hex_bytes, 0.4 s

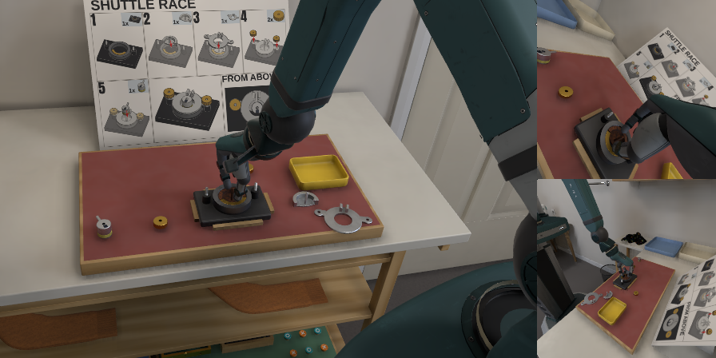R -4 616 752, 2 100 1, -53 0 85, 9, tips 15 29 124, 16 64 125, 7 43 74. Base. Camera 689, 6 62 79, 100 -9 0

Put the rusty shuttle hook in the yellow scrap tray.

800800800800800800FA08028428008087A9801800800800800800800
